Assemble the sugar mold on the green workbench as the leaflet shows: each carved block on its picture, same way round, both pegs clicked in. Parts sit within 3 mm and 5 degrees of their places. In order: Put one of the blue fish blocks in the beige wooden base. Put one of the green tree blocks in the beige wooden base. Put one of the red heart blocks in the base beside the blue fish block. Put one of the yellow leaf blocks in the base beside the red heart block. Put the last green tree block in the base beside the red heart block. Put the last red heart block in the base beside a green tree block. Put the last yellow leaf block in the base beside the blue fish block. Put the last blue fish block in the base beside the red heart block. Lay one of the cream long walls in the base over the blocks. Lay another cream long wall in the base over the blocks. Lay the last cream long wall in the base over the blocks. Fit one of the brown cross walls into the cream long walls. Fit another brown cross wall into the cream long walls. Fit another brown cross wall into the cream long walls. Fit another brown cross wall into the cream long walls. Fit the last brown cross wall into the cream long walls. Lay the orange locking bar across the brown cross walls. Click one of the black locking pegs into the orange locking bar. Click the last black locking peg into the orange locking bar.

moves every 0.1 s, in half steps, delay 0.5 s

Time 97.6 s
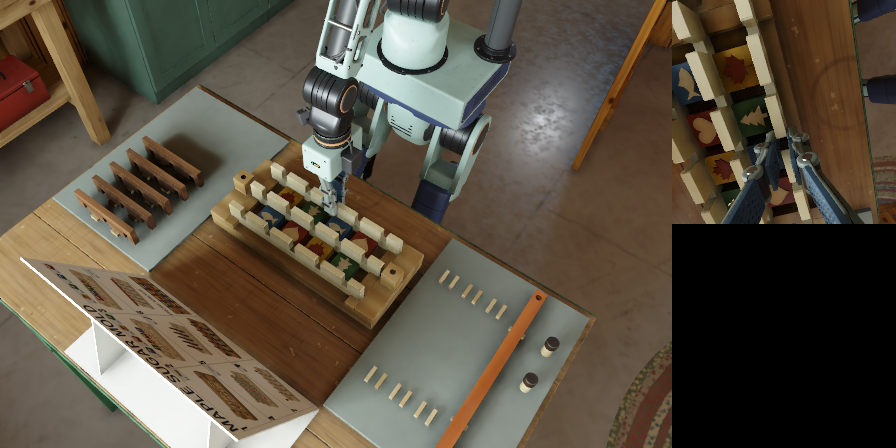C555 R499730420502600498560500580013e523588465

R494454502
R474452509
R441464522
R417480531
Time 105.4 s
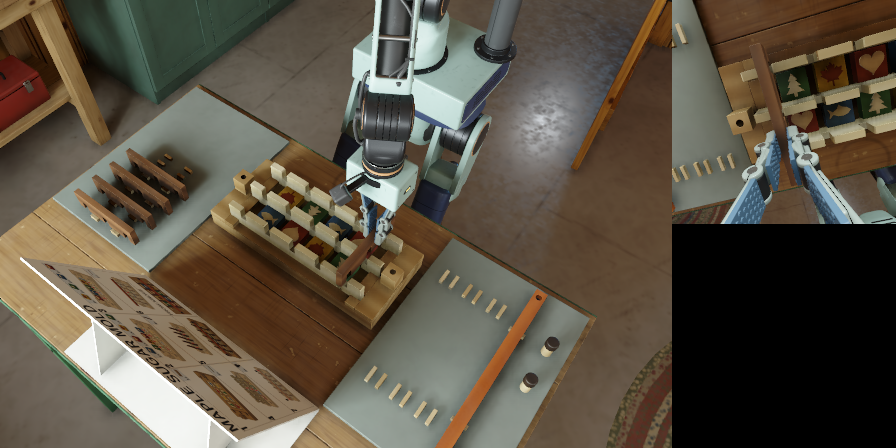C555 R517717395500600499420500560011e524590462

R500522500
R500522500
R500520500
R500514500
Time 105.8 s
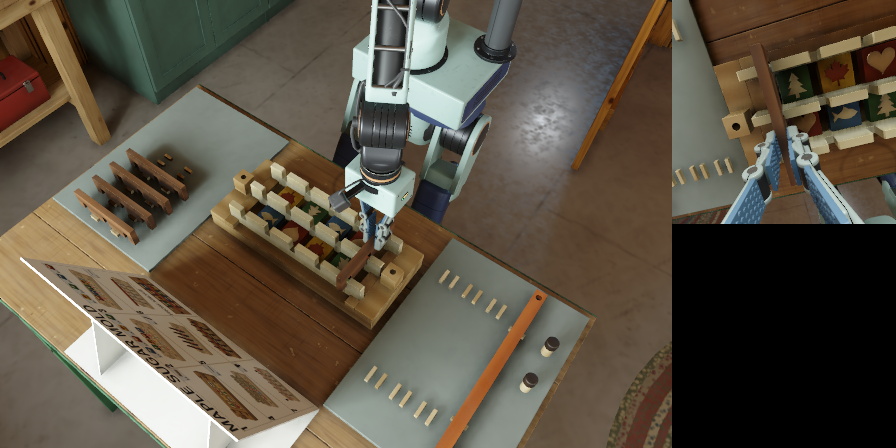C555 R517723395501600498420502560011e523591459

R500510500
hold
hold
R500502500500500500515
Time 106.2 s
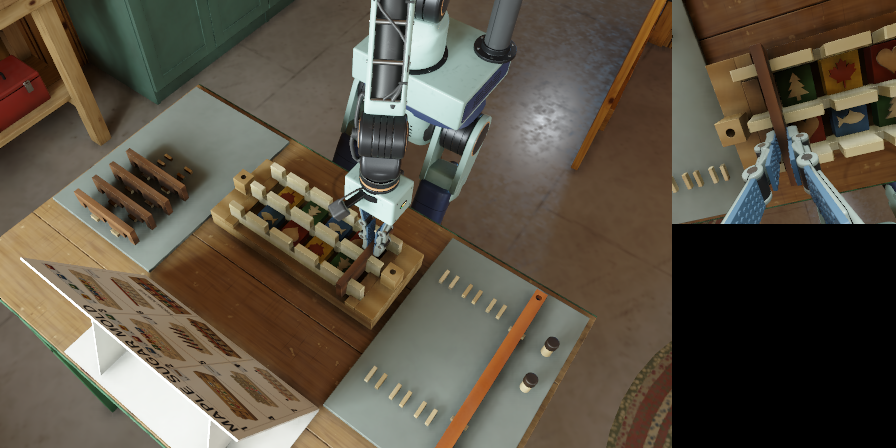C555 R517728395501600499420502560011e522593456

hold
hold
hold
R500498500
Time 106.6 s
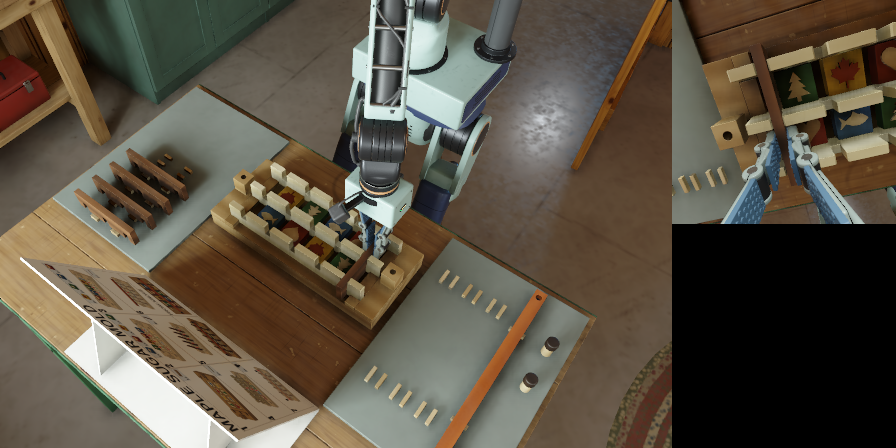C555 R517729395501600498420502560011e522594455

R500488500e496496510
R498474500
R496456502500502500500
R490446506500506500500
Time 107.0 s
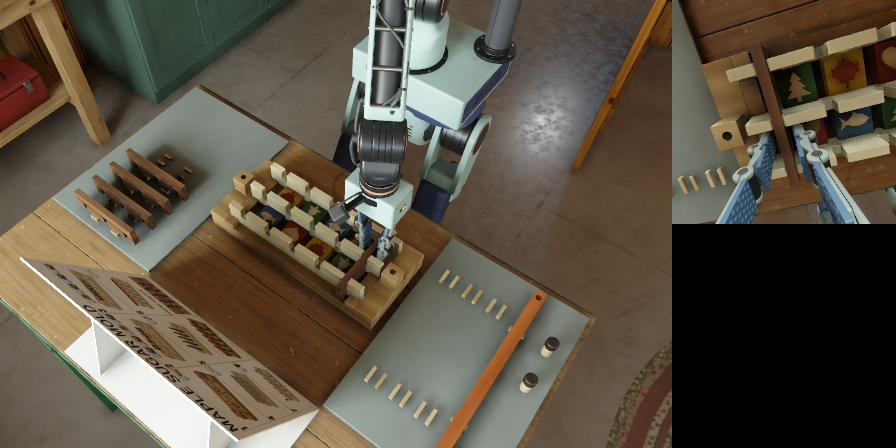C555 R517730395501600498420502560026e522594455

R459448517500518500500
R427458530500530500500
R409472541502538498500
R405482543502542498500
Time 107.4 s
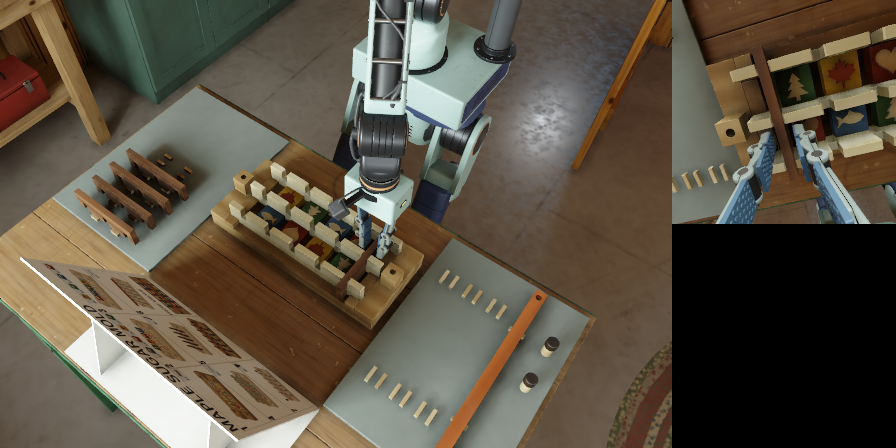C555 R517726395501600498420502560026e521593457

R403492541502542500500
R403498543502542502500
R403502545502542500500
R403502543500540500500
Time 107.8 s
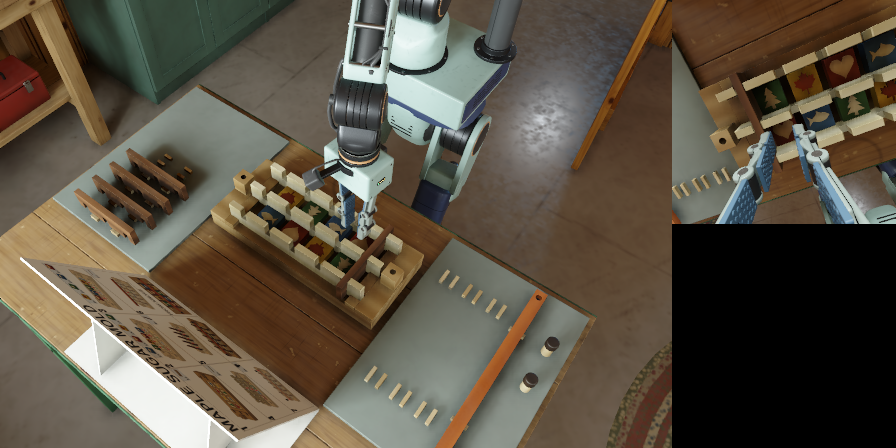C555 R509716399501600498428502570026e522589465

R399504543500542502500
R403508543502542502500
R405510543502540502500
R403510543502542500500
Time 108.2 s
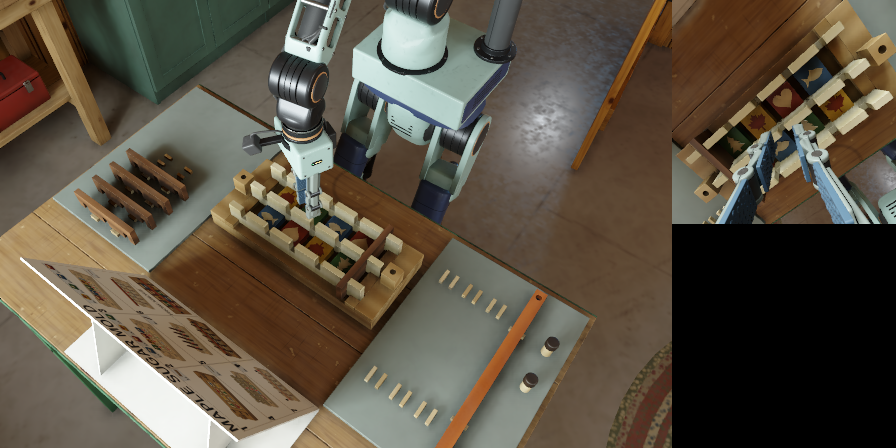C555 R485714409501600499457502590026e517588470

R401510543500542500500
R401514543500540502500
R405516541500540502500
R405518541502542502500
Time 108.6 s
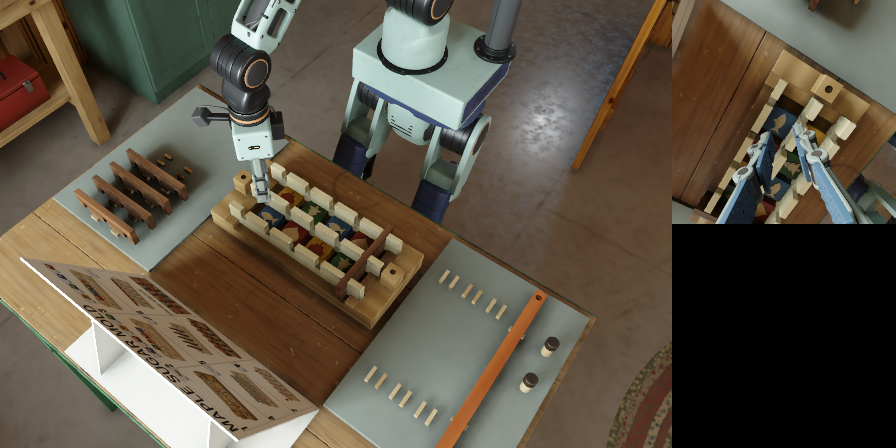C555 R466715418501600499484501599026e511590470

R403520543502542502500
R407522541500538502500
R417524537500534502500
R433524530500528502500
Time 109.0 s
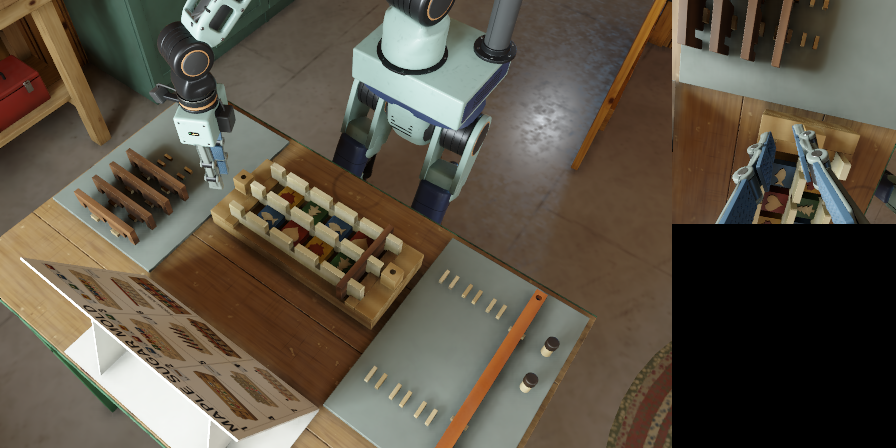C555 R441718428501600499519501598026e501595469

R453524521500522502500
R472520513500514502500
R486512506
hold
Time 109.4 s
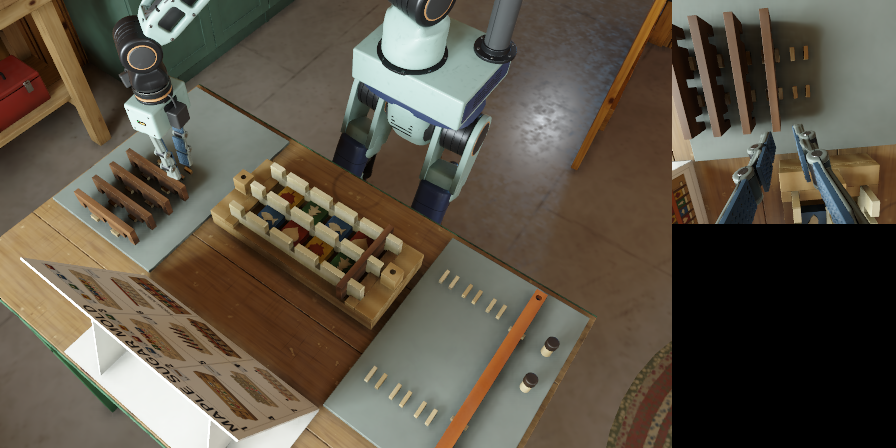C555 R420722437501600500548500588026e489603467

hold
hold
hold
R500510500
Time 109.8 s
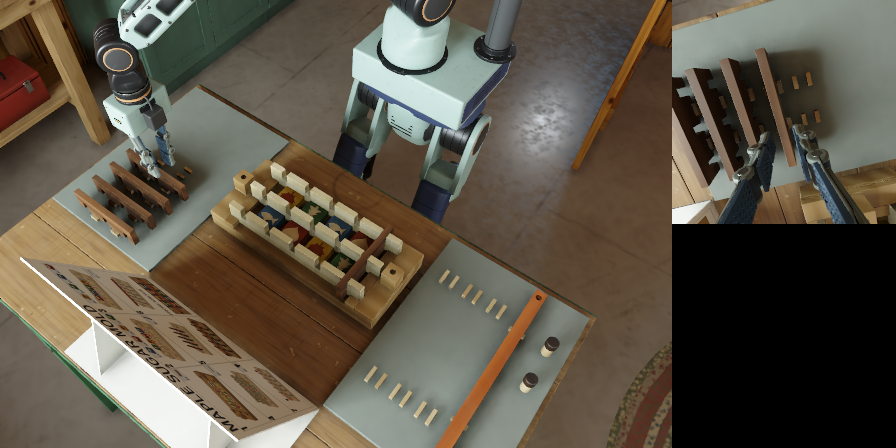C555 R411727442501600500560500580026e482610466

R500520500
R500528500
R500530500e488512502
R502528500
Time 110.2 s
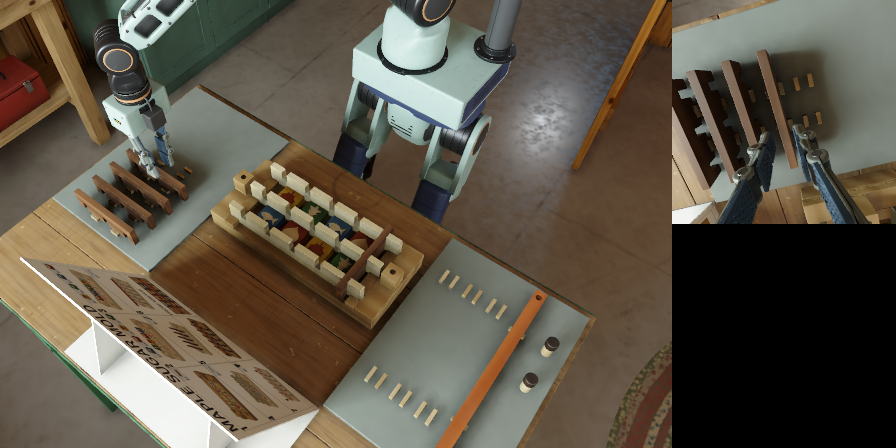C555 R411727441500600500560500580026e481610466

R502522500
hold
hold
R500500500
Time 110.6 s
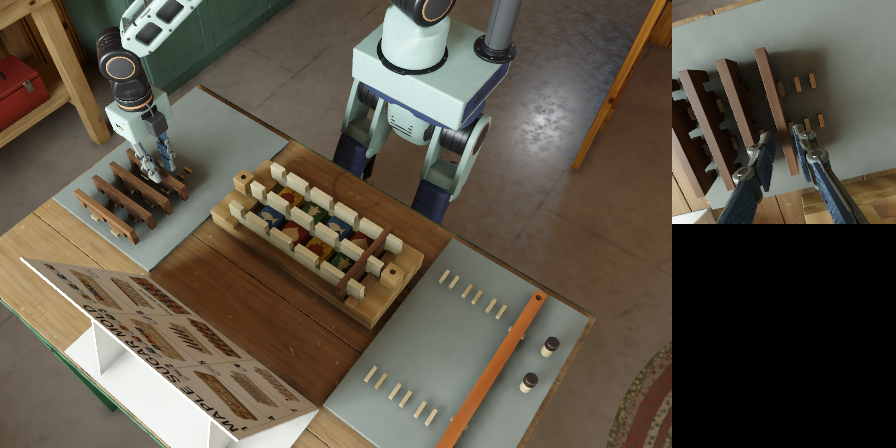C555 R411732441500600500560500580026e480612465

hold
R500500500500500500480
hold
hold
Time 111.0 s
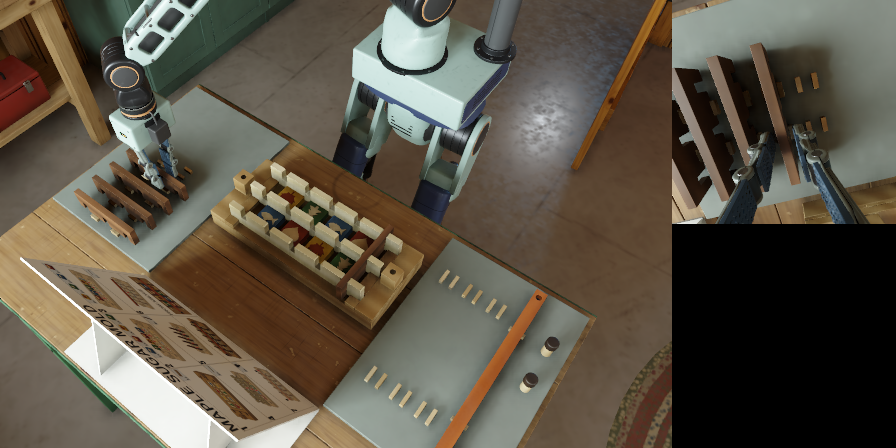C555 R411735441500600500560500580026e478614465

hold
hold
hold
hold
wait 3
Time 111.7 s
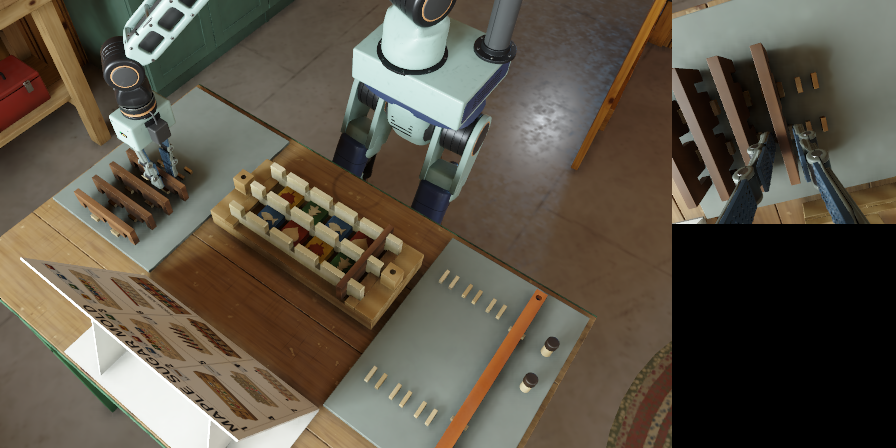C555 R411735441500600500560500580026e478614465

R500498500
R500490500
R500476498
R510460496500496500500
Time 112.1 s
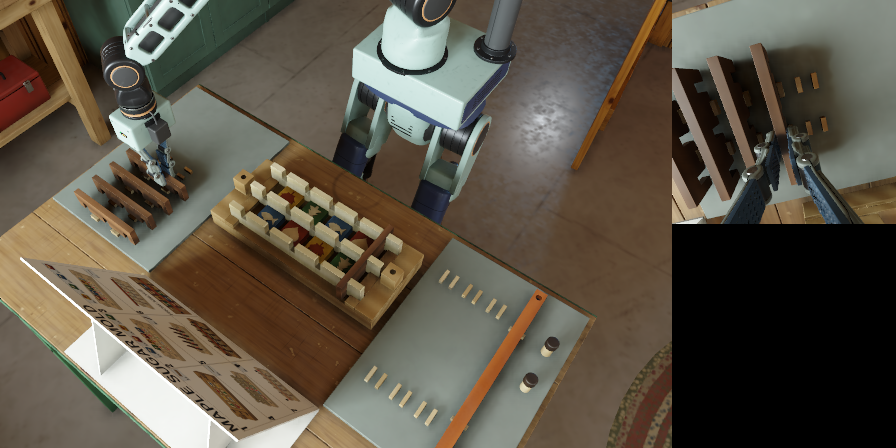C555 R411735441500600500560500580011e478614465

R522448491500488500500
R547442481500478500500
R569444472500468500500
R583454467500460500500
R589462463502456498500
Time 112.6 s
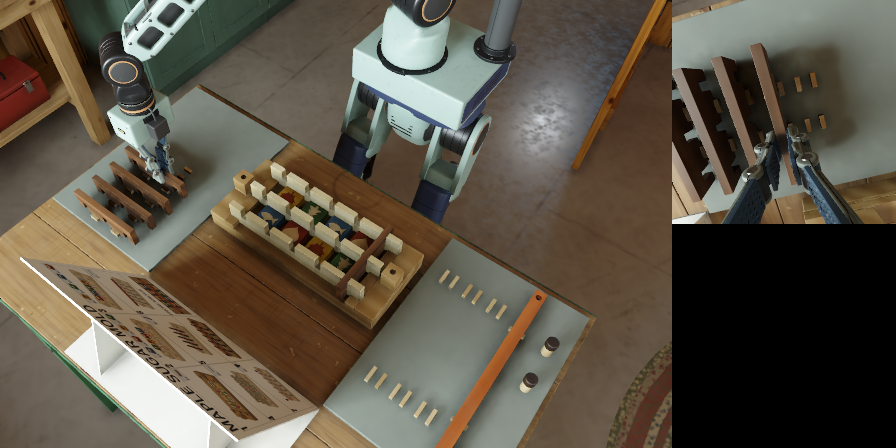C555 R412732441500600499559501580011e479613466

R593468463502456498500
R595474461500456498500
R595480461500454498500
R593484463500454498500
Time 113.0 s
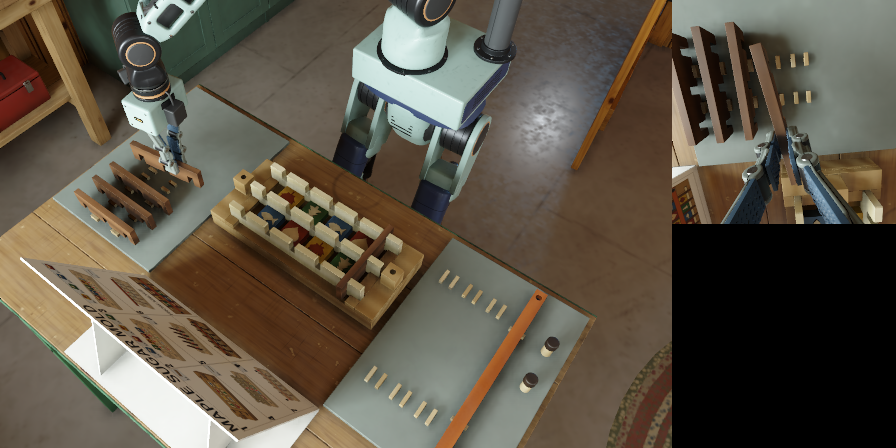C555 R423720437499600499543502590011e489603468

R595486461500454498500
R597488461500454498500
R597492461500454500500
R595494461500454500500
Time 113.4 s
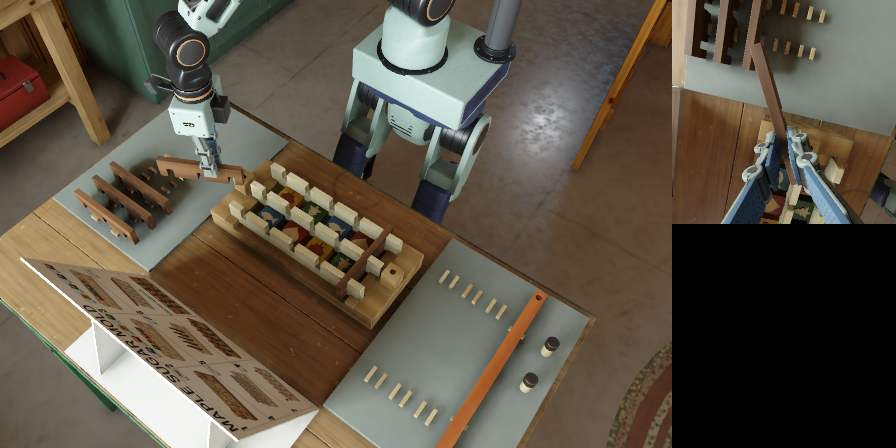C555 R444713428499600499510501599011e501594471

R595496461500454498500
R597500463500454498500
R595506463500454500500
R595510463500454500500
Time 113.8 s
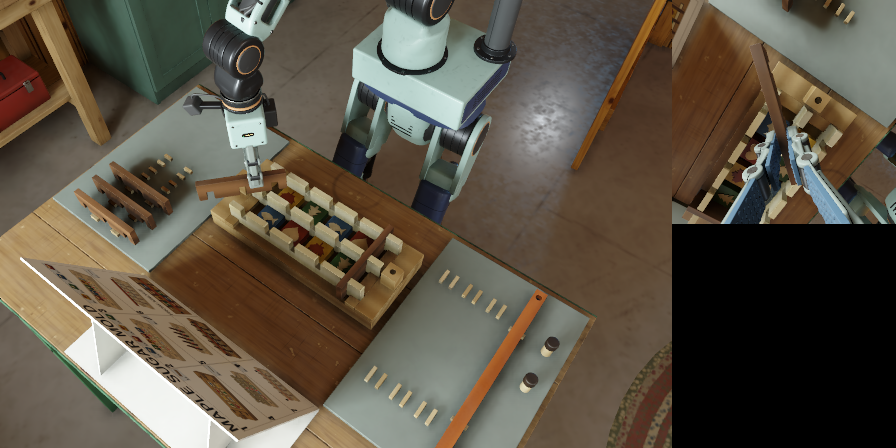C555 R462711421500600499479501598011e511589473

R583514467500460498500
R567520472500468498500
R545524481500478498500
R526524489500486500500
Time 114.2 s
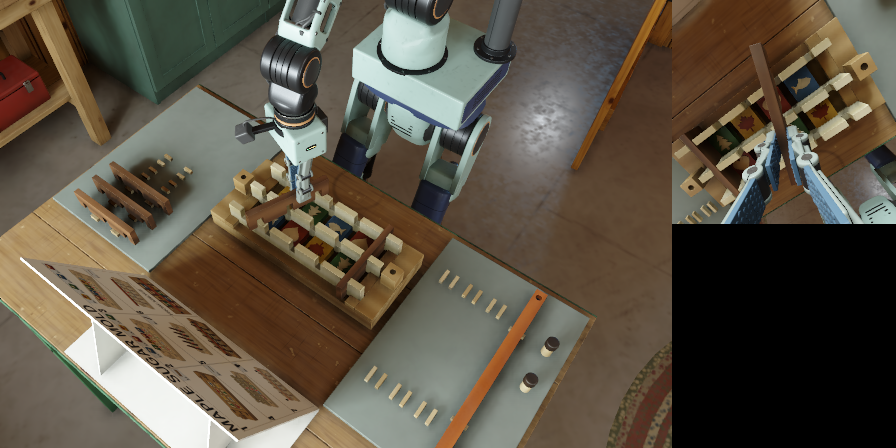C555 R486710412499600499443500582011e518587473

R510514494
hold
hold
hold
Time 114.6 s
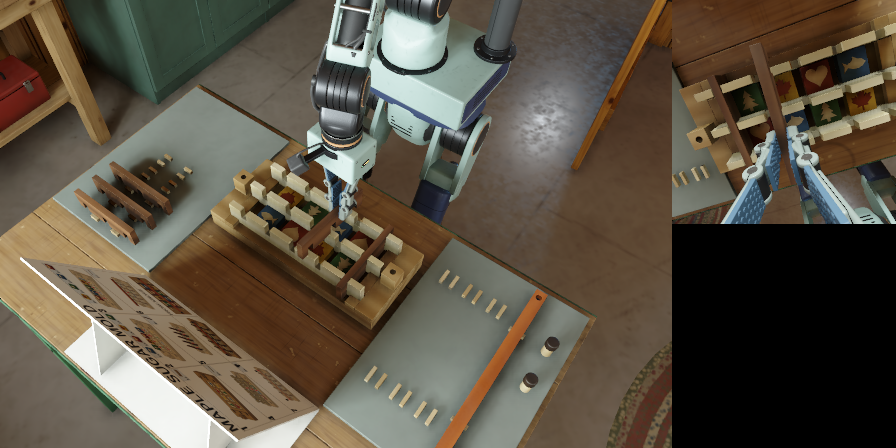C555 R502713405499600500424500565011e522587470

R500506502
R502512502500500498500
R500518502
R500522500
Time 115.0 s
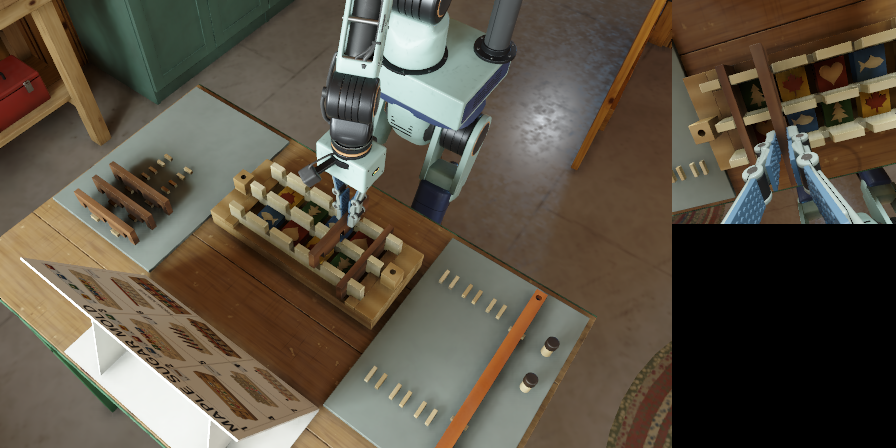C555 R505717404499600500420500560011e522588467

R500524500
R500522500
R500522502
R500524502
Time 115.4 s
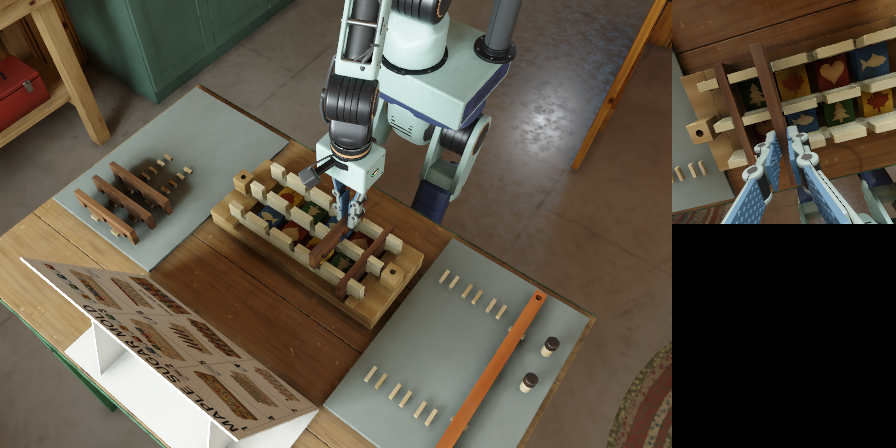C555 R505718404500600500420500560011e521588467

R500522500
R500520500
R500514500
R500508500
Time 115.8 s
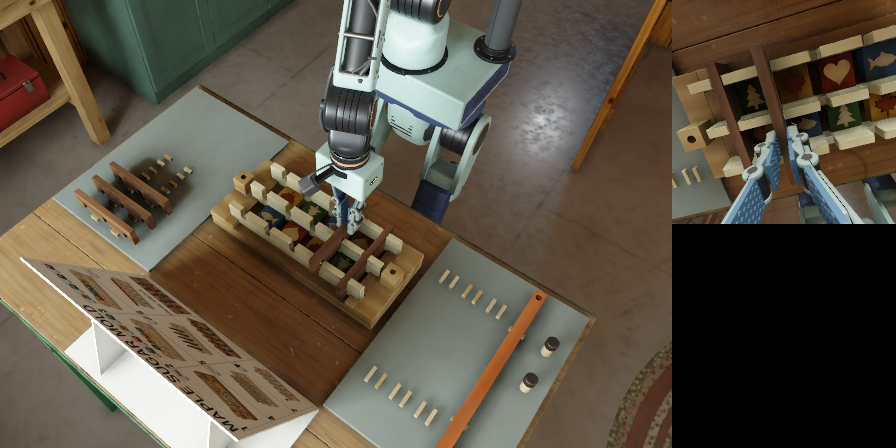C555 R505723404501600500420500560011e519590464

R500504500
hold
hold
R500500500500500500515
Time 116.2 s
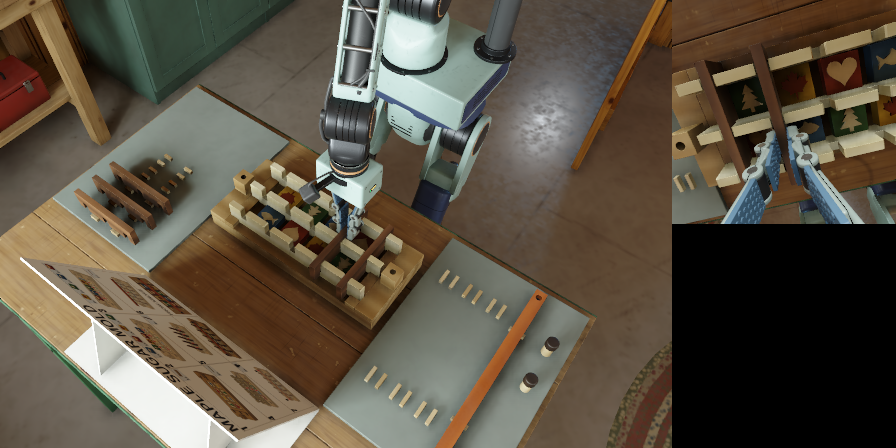C555 R505728404501600500420501560011e518592461

hold
hold
hold
R500498500
R500488500
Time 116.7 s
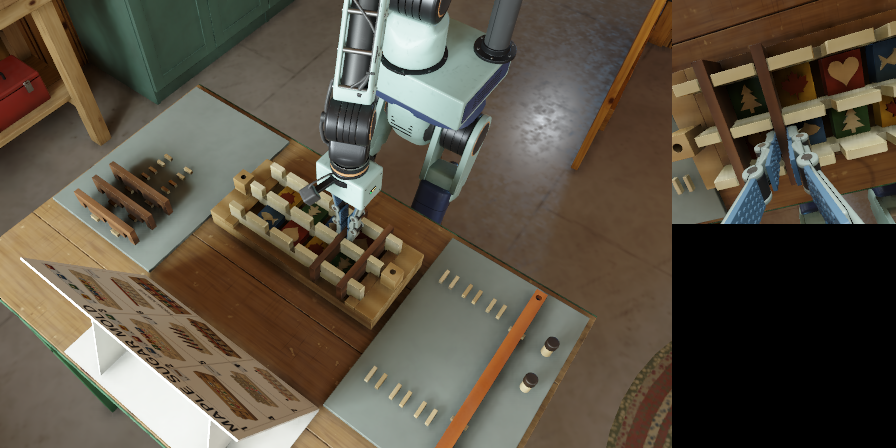C555 R505729404500600500420501560011e518592460

R500476500
R494460502500502500500
R482452503500508500500
R452460512500522500500
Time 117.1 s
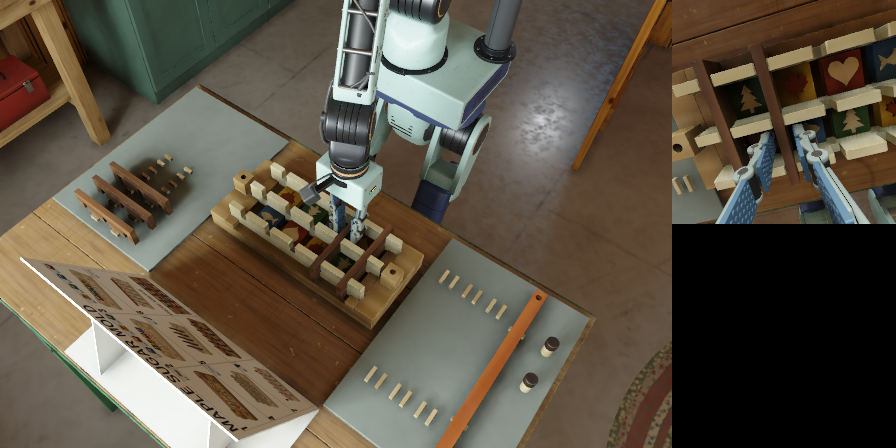C555 R505729404500600500420501560026e518592460

R419476523500536500500
R403488527500544500500
R399494529500546500500
R399498529500544500500
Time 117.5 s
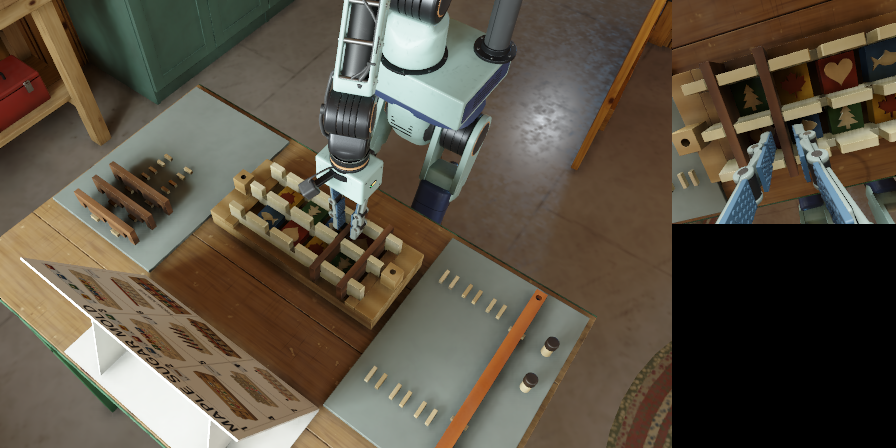C555 R505724404500600500420500560026e519590463

R397500529502546500500e460512501
R397502529502546500500
R397502529500546502500
R399504529500546502500
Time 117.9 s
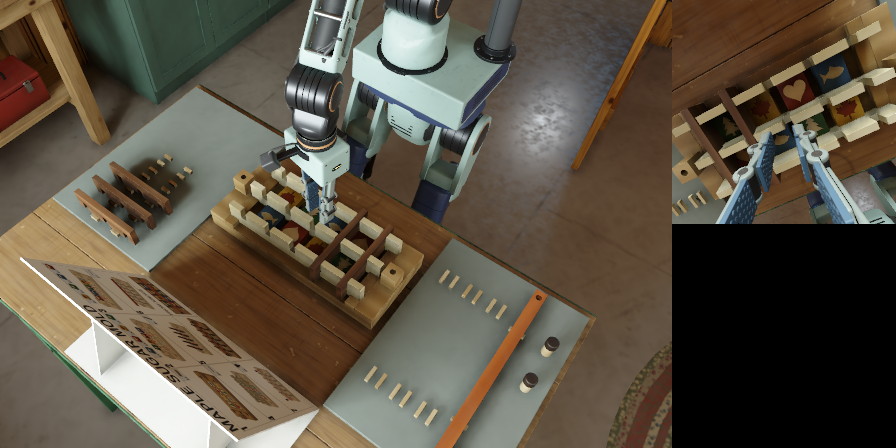C555 R489717408500600499437501578026e517589468

R399506529500544502500
R399508529500544502500
R397508529500546502500
R399510529500546502500
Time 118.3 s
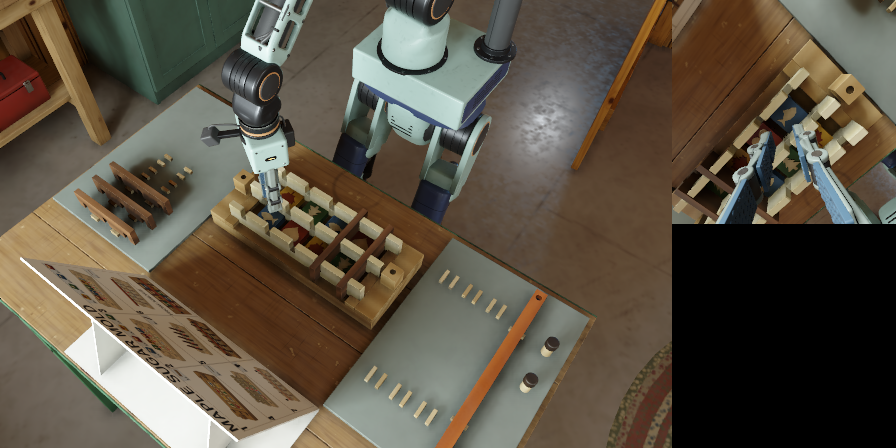C555 R470717414501600500464501593026e508592468

R397512529500546502500
R401514527500544500500
R401516527500544500500
R411520525500538502500
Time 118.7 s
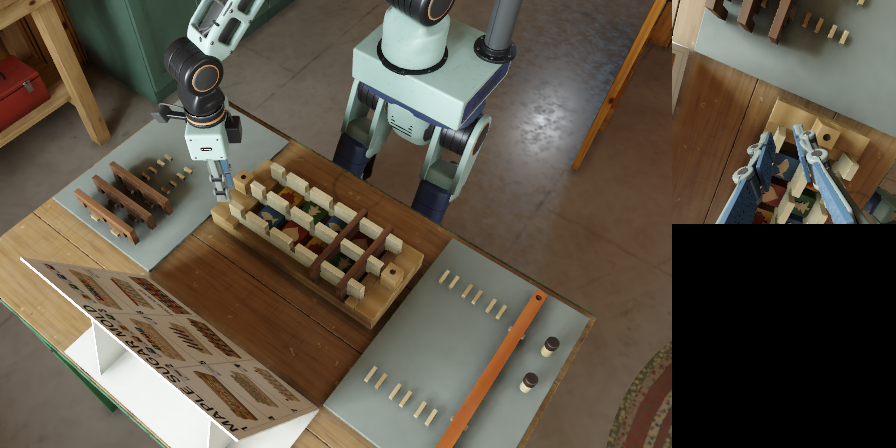C555 R444718421500600499502501600026e499597466

R429520520500530502500
R452520512500522502500
R470522509500514502500
R486514504
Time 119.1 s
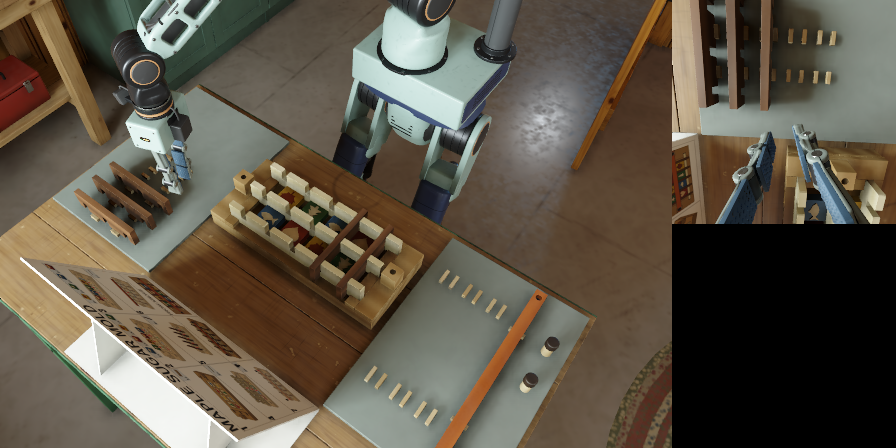C555 R425720427500600500532500595026e488606464

R494502502500502502500
R500500500
hold
hold
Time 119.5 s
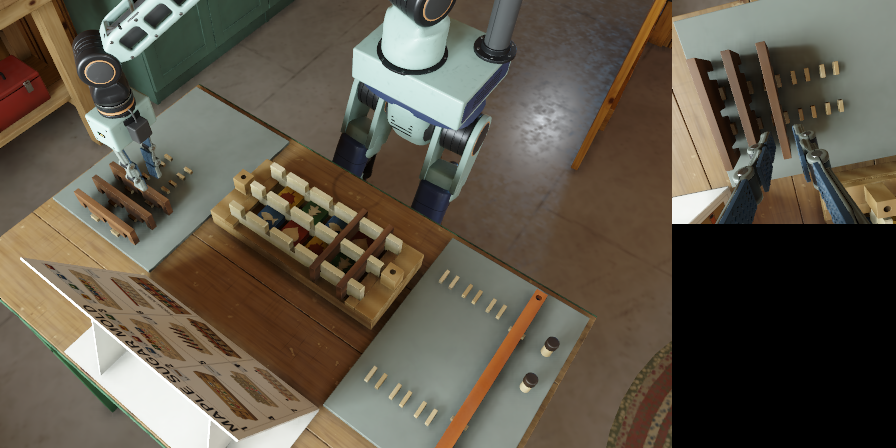C555 R406725432501600500557500582026e478616462

hold
R502508500
R502520500
R502528498
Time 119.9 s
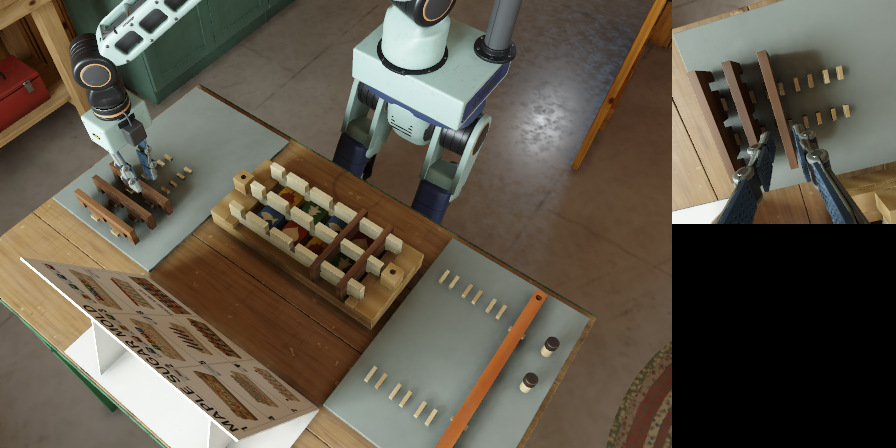C555 R404727433500600500560500580026e477618462

R500532498
R498528500
R500522502
hold
R500502500
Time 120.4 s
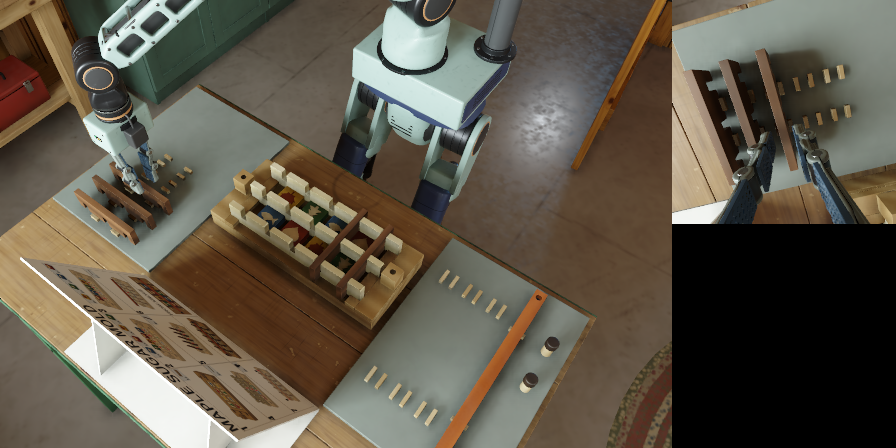C555 R405729432500600500560500580026e477618462

hold
hold
R500500500500500502480
hold
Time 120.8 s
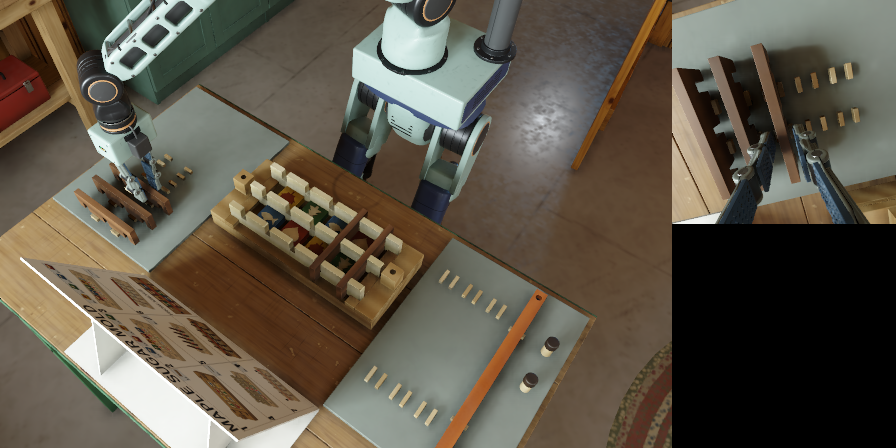C555 R405735432500600500560500580026e475621461

hold
hold
hold
hold
R500494500
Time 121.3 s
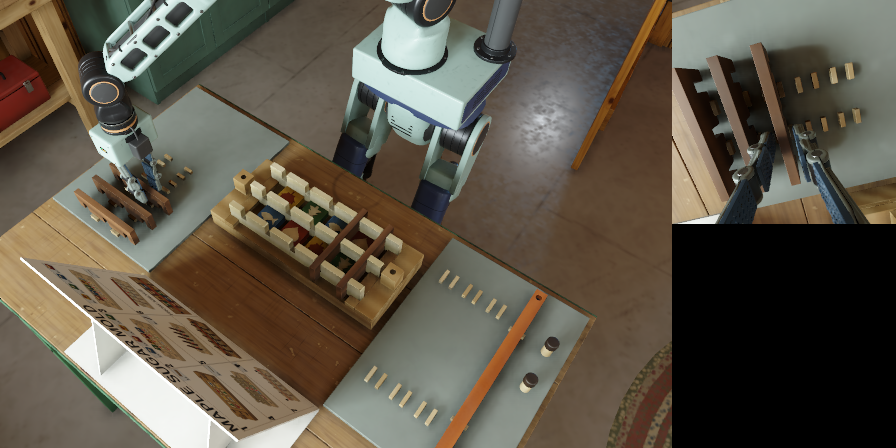C555 R405735432500600500560500580026e475621461

R500484500
R506468498500498500500
R516454497500492498500
R534444491500482500500
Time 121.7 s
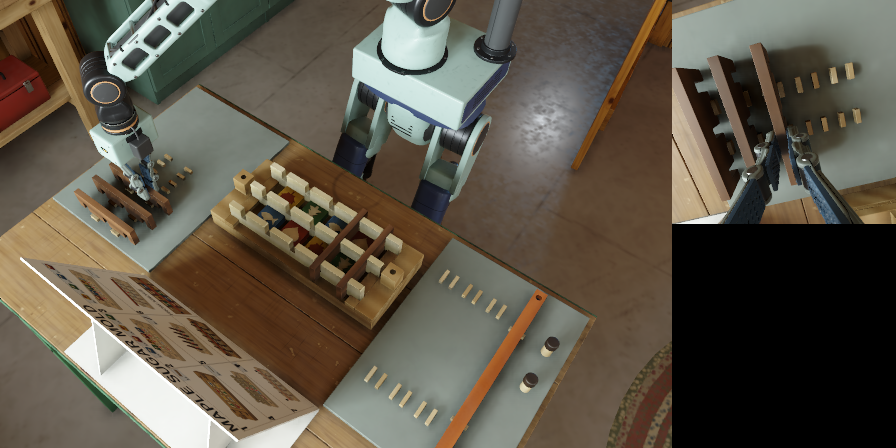C555 R405735432499600500560501580011e475621461

R560442486500470500500
R583448483500460500500
R591458481500454498500
R597468479502450498500
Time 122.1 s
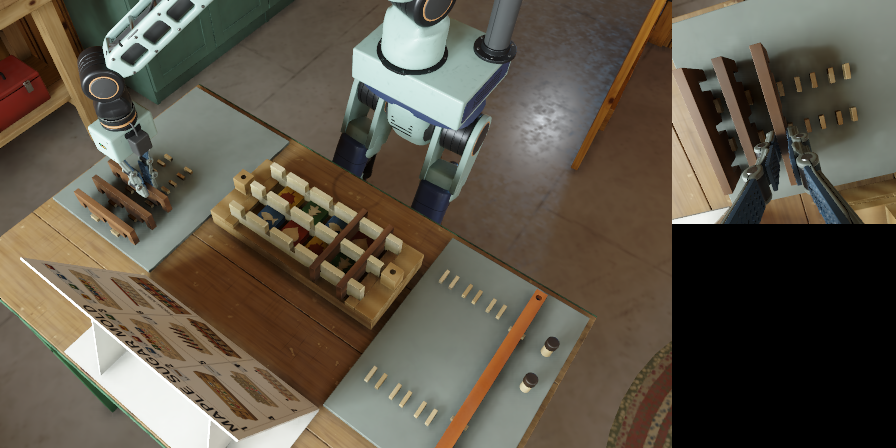C555 R405732432499600500559501581011e477619461

R601474477502448498500
R601480477500448498500
R603484477500448498500
R601488477500448498500
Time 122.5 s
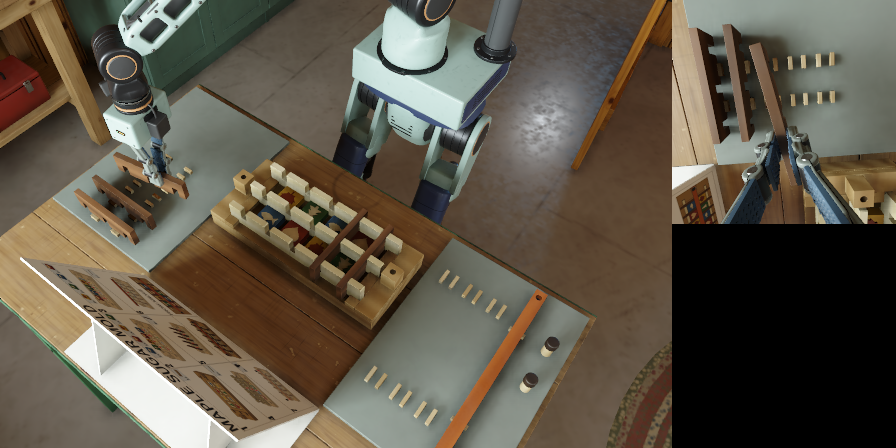C555 R417720430498600499541502591011e487607464

R603490477502448498500
R603494477502448498500
R603496477500448500500
R601500477500450500500
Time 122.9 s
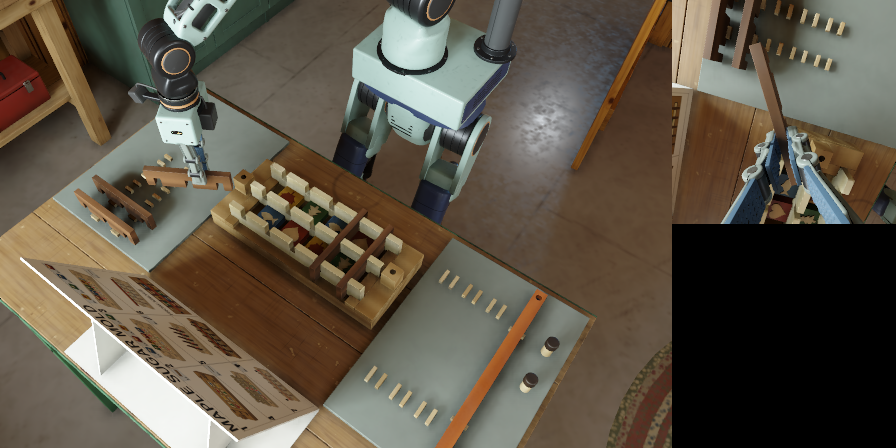C555 R439714425499600499503501600011e499596468

R603504479500448498500
R595508479500450498500
R581512483500458498500
R562516486500470498500
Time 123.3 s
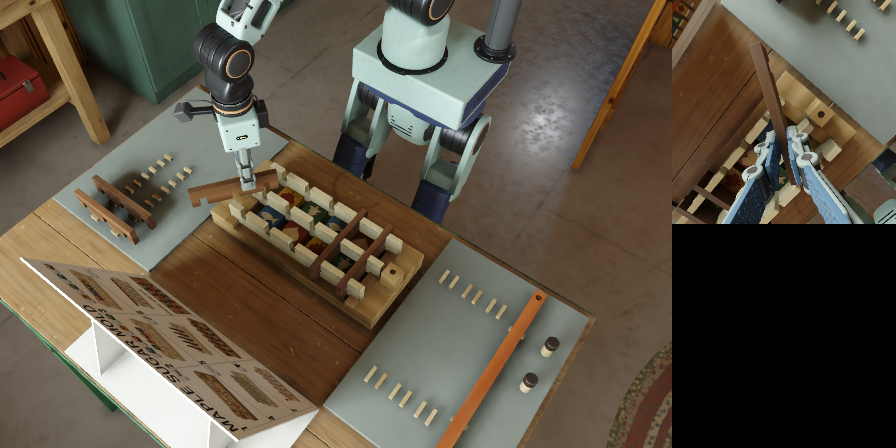C555 R461712420499600500464500593011e510590472

R542520491500480498500
R522516495500488500500
R508508498
hold
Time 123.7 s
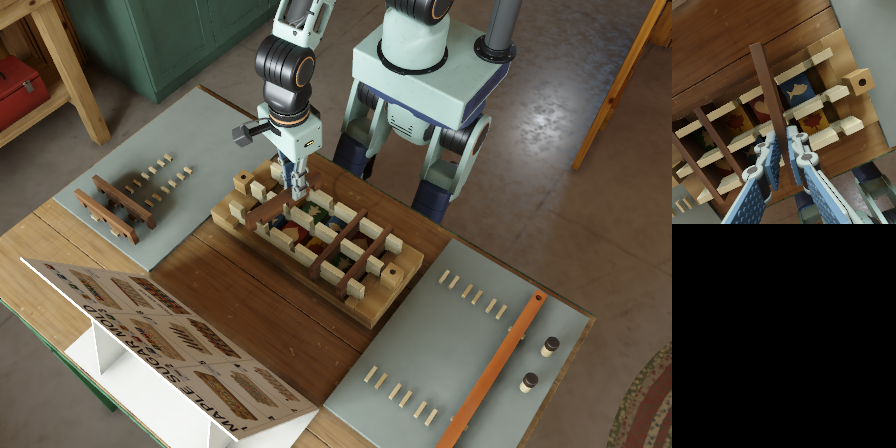C555 R483713415499600499432500573011e518586474

hold
hold
R498506500498500498500
R498512502
